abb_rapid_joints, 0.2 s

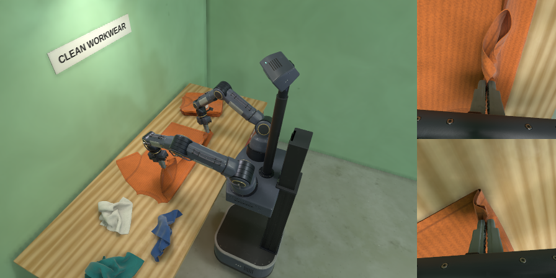R joints -4 63 -34 71 14 69 88, 497 -292 862, -35 13 -93, -88 30 37, 3. L joints 5 62 14 60 -30 78 -68, 570 185 922, -25 -3 -97, -96 -10 25, 3. Torso joints 580. Base. Camera -171 1073 2184, 32 -66 -68, -90 -43 -1
T_ROB_R: MoveAbsJ [-3.7,62.8,-34.1,71.1,13.8,68.8,87.8], vmax, fine, tool0;
T_ROB_R: g_MoveTo 3.0;
T_ROB_L: MoveAbsJ [5.1,61.6,13.5,59.8,-29.6,78.1,-67.6], vmax, fine, tool0;
T_ROB_L: g_MoveTo 2.9;
Set_torso [580.1];
Set_base [0.0,0.0,0.0];

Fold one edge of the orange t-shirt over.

T_ROB_R: MoveAbsJ [-3.6,62.8,-34.1,70.9,14.0,68.8,88.0], vmax, fine, tool0;
T_ROB_R: g_MoveTo 0.1;
T_ROB_L: MoveAbsJ [5.1,62.2,13.5,59.0,-29.6,78.3,-67.8], vmax, fine, tool0;
T_ROB_L: g_MoveTo 0.0;
Set_base [0.2,0.2,0.0];
